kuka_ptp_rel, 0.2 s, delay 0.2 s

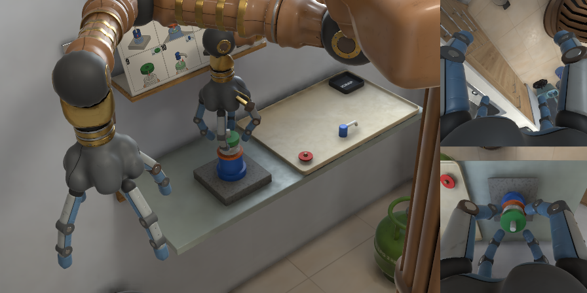R joints -31 78 -92 62 80 -82 26, 446 435 160, 0 0 -100, 38 93 0, 70, tips 0 -45 179, 45 0 179, 0 45 179, -44 0 179. L joints 51 92 80 119 -96 -97 -46, -64 729 400, 0 0 -100, 57 -82 0, 195, tips 0 110 179, 110 0 179, 0 -110 179, -110 0 179. Torso joints 406. Camera -844 660 1107, 79 -12 -60, -21 -97 -8

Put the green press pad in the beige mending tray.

R: GRIP(43.8)
R: SET_thumb({thumb_x 0.0, thumb_y 6.0, thumb_z -2.0})
R: SET_index({index_x -8.5, index_y 0.0, index_z -2.5})
R: SET_middle({middle_x 0.0, middle_y -8.3, middle_z -2.5})
R: SET_ring({ring_x 8.7, ring_y 0.0, ring_z -3.4})
